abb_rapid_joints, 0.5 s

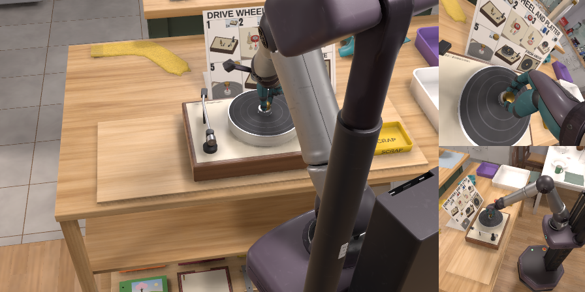R joints -6 35 -24 105 -28 13 61, 565 -162 155, -1 1 -100, 70 -71 -1, 19, tips 15 29 124, 24 64 125, 6 63 125, -10 43 56, -22 42 51. Torso joints 711. Base. Camera -392 533 1112, 63 -36 -69, -50 -87 0
MoveAbsJ [-6.5,34.9,-24.4,104.9,-28.2,13.5,60.8], vmax, fine, tool0;
g_MoveTo 19.4;
Set_thumb [15.4,29.0,123.7];
Set_index [23.8,63.6,125.4];
Set_middle [6.3,63.2,125.2];
Set_ring [-10.0,43.1,55.8];
Set_little [-21.7,41.6,50.7];
Set_torso [711.3];
Set_base [0.0,0.0,0.0];

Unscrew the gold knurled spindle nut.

MoveAbsJ [37.3,33.6,19.9,106.0,-28.7,6.6,14.2], vmax, fine, tool0;
g_MoveTo 4.1;
Set_thumb [17.3,48.0,117.7];
Set_index [22.0,52.7,121.4];
Set_middle [5.5,54.3,121.1];
Set_ring [-10.2,43.4,55.6];
Set_little [-21.3,41.6,50.6];
